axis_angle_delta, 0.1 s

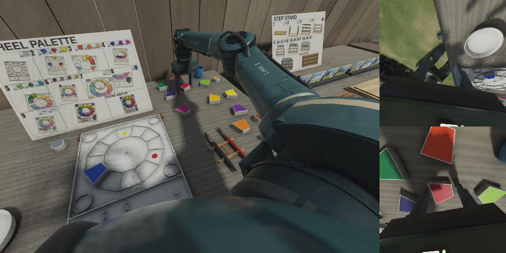R 610 -438 21, 0 0 -100, -2 -100 0, 66. L 286 326 156, -32 -20 -93, 73 -68 -10, 58. Base. Head -39 46. Camera 92 -51 383, 54 -44 -72, -63 -78 0

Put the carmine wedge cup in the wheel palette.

right position: 0.0 0.0 0.0; gripper: 6.4
base: 0.0 0.0 0.0
head: 0.1 0.0
